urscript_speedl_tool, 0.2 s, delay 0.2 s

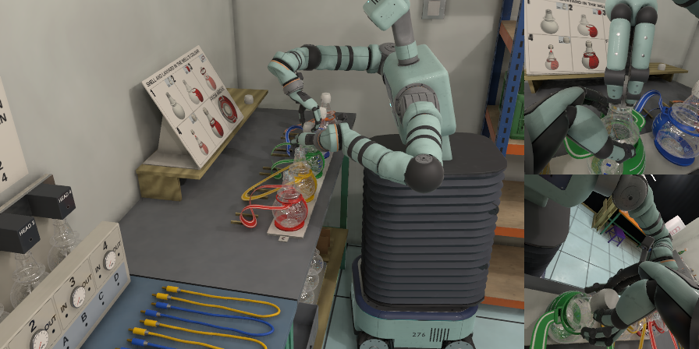R 118 620 1484, 0 100 0, 70 0 -71, 29, tips 13 18 104, 20 58 105, 5 60 105. L 118 680 1478, 13 64 76, 97 8 -23, 58, tips 13 -4 104, 20 -74 105, 5 -76 105. Base. Camera 1596, -2 47 88, 100 5 0

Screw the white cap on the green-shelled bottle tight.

speedl(in_tool([0.000, 0.000, 0.004, 0.00, 0.00, 0.02]), a=5) # right
rq_move(210) # right
set_thumb([0.000, 0.000, 0.000]) # right
set_index([0.000, 0.000, 0.000]) # right
set_middle([0.000, 0.000, 0.000]) # right
speedl(in_tool([0.000, 0.000, 0.000, 0.00, 0.00, 0.00]), a=5) # left
rq_move(88) # left
set_thumb([0.000, 0.000, 0.000]) # left
set_index([0.000, 0.014, 0.000]) # left
set_middle([0.000, 0.000, 0.000]) # left
set_base([0.000, 0.000, 0.00])
